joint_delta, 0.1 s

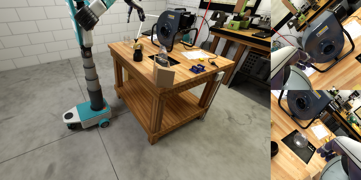R joints 60 110 -23 125 107 -80 21, 322 -396 1278, -2 -3 -100, 100 8 -2, 93, tips 15 -10 122, 21 103 119, 4 105 123, -13 105 119, -28 101 98. L joints 123 13 -80 81 -97 98 -112, 518 -51 1370, 0 0 -100, -100 0 0, 93, tips 15 10 122, 21 -103 119, 4 -105 123, -13 -106 119, -28 -102 98. Torso joints 462. Camera -217 -1347 1487, 39 68 -62, 87 -49 1

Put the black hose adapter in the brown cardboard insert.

R462429504502445498483500 L499500500500500500500500 T501
